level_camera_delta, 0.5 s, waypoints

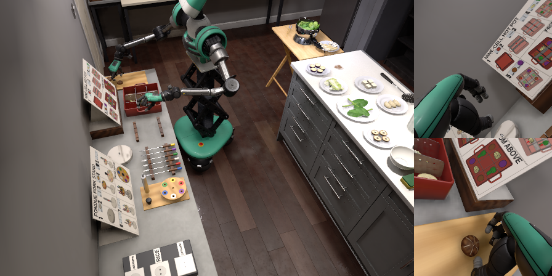R -670 1382 1869, 0 100 0, -53 0 -85, 32, tips 16 14 111, 16 79 111, 6 43 74, -10 40 66, -21 39 60. L -379 1202 1338, -60 74 -29, 78 63 -1, 31, tips 15 -24 124, 23 -70 125, 6 -70 125, -10 -40 66, -22 -38 59. Base. Camera 1435, 0 74 67, 100 0 0

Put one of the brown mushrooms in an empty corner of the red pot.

R500502500500500501498t500499500i500500498m500500501r500500500l500500501 L499499500500500500499t500500500i500500500m500502500r500500500l500500500 B500500500
